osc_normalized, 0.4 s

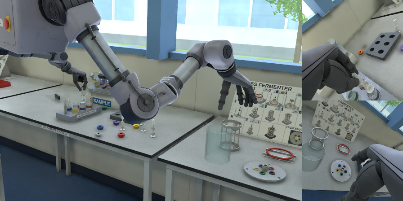R 551 -419 1103, 0 0 -100, 100 -9 0, 96, tips 15 -12 123, 26 105 124, 5 106 125, -16 106 122, -40 102 103. L 448 566 973, 14 -7 -99, -98 12 -15, 1, tips 15 -37 124, 21 -58 126, 5 -49 123, -12 -43 56, -28 -40 51. Base. Camera -370 -1117 1425, 60 76 -27, 79 -61 3

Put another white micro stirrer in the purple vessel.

[0.000, 0.000, 0.000, 0.000, 0.000, 0.000, -1.00, 0.000, 0.000, 0.000, 0.000, 0.000, 0.000, 0.000, 0.000, 0.000, 0.000, 0.000, 0.000, 0.000, 0.000, 0.000, 0.002, 0.022, -0.015, -0.004, -0.004, -0.003, 1.00, 0.000, 0.000, 0.000, 0.000, 0.000, 0.000, 0.000, 0.000, 0.000, 0.000, 0.000, 0.000, 0.000, 0.000, 0.000, 0.000, 0.000, 0.000]
